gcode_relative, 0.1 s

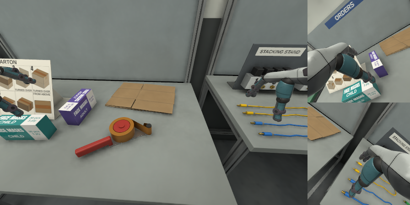R 627 -425 173, 0 0 -100, 100 0 0, 119, tips 21 -13 152, 30 130 154, 6 130 155. L 599 471 222, 34 0 -94, -94 -1 -34, 113, tips 53 -5 155, 31 -137 151, 6 -139 154. Base. Head 0 38. Camera 264 0 463, 79 0 -62, 0 -100 0

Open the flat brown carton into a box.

T2 G91 G1 X0.0 Y0.0 Z0.0 A0.0 B0.0 C0.0 S54.9
T2 M100 (thumb) -8.8 -31.8 -20.2
T2 M100 (index) 1.0 -5.7 -5.9
T2 M100 (middle) 0.4 -10.1 -7.1
